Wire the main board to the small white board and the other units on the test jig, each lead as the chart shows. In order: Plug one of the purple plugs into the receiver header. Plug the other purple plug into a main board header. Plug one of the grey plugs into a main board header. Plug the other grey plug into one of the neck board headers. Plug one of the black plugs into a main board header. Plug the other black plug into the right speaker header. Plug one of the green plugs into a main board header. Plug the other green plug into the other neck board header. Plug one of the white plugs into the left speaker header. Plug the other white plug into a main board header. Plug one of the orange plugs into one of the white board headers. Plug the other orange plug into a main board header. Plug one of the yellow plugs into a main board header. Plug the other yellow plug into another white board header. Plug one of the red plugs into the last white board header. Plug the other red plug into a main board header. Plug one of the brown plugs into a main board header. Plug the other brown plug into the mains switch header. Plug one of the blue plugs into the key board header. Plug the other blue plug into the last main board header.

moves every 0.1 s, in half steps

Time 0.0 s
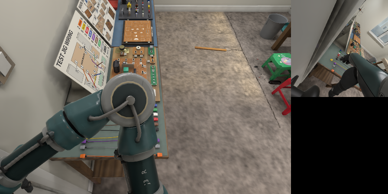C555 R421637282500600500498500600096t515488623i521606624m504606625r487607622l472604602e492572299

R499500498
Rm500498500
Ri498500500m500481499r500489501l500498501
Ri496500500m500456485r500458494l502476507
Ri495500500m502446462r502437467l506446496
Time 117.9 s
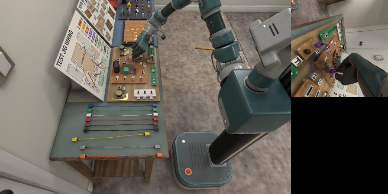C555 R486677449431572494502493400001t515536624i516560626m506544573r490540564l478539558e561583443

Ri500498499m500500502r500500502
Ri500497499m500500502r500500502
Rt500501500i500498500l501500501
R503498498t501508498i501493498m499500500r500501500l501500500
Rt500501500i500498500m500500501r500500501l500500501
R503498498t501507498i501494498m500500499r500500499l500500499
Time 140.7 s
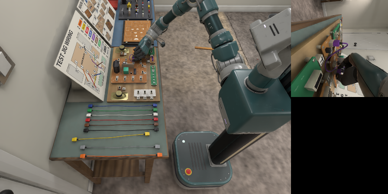C555 R486684450423562485505483402001t513538623i515563625m507545562r490542557l478541551e563595453

R502496499
R502496499
R502496499
R501494497
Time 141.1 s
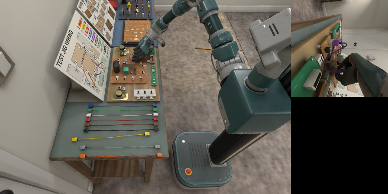C555 R486684450423562485505483402001t515538623i515563625m507545562r490542557l478541551e564594453

hold
hold
hold
hold
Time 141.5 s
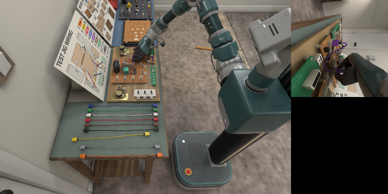C555 R486684450423562485505483402001t516537624i515562625m507545562r490542557l478541551e564594453

hold
hold
hold
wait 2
R502498499
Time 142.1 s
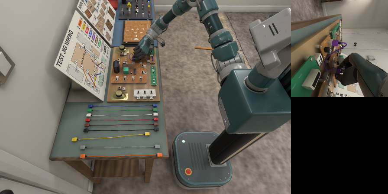C555 R486684450423562485505483402002t516537624i515562625m507545562r490542557l478541551e564594453

R502500499
R502502499
hold
R501502497
hold
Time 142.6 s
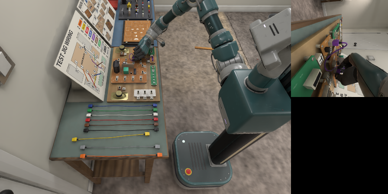C555 R486684450423562485505483402001t516537624i515562625m507545562r490542557l478541551e563594453

hold
Rt502518493i504480493m500500501
Rt501507497i502489496m500498504r500500503l501499502
Rt500494500i500500499m499499506r500499504l501498506
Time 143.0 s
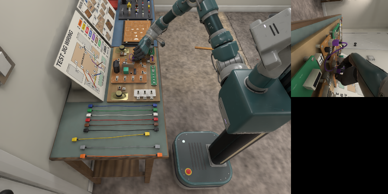C555 R486684450423562485505483402001t515537624i516563625m507545564r490542557l478541552e563594453

Rt500490501i499504500m499499507r500498508l501498507
Rt499490501l500499505
Ri499503501r500499505l500500503
R503498498t500498500m500500502r500500502
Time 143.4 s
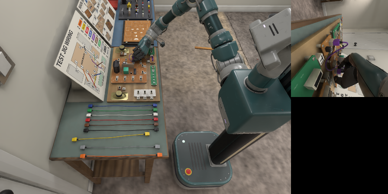C555 R485685450423562485505483402013t515527624i515567626m506543570r490540565l479539559e563595453

Rm500500502
Rt500501500i500499499m500500502
Rm500500502
Ri500499500m500500502
R503496498
R506494499
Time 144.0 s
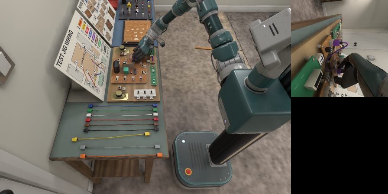C555 R486684450423562485505483402013t515527624i515567626m506543574r490540566l479539559e563594453

R509490499
R513486502
R517484502
R522480501
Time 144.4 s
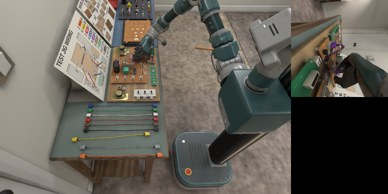C555 R488682451423562486505483402013t515527624i515567626m506543574r490540566l479539559e565592453

R521480500
R518482499
R514486501
R512490500
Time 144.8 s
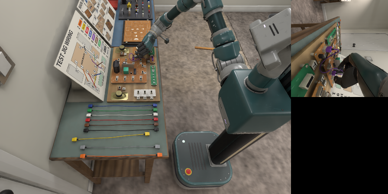C555 R492678451423562486505483402013t515527624i515567626m506543574r490540566l479539559e568589451

R508494498
hold
hold
hold
R502496499
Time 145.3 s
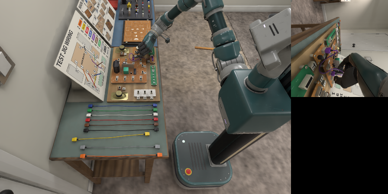C555 R493678451423562485505483402013t515527624i515567626m506543574r490540566l479539559e568588451

R502490499e500496504
R502480499e500488504
R501472497e499478503
R502466496e498470504
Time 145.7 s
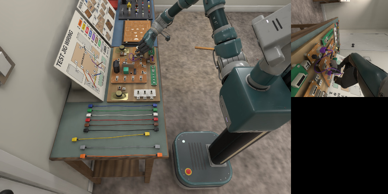C555 R492673451423562485505483402013t515527624i515567626m506543574r490540566l479539559e569585451

R502458496e498462504
R502450499e498458501
R502444499e501454497
R502446499e502456499
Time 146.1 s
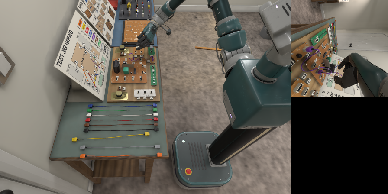C555 R492662451423562485505483402013t515527624i515567626m506543574r490540566l479539559e569574451

R503454498e499462503
R502458499e498464504
R502458499e498464504
R502456496e499462503
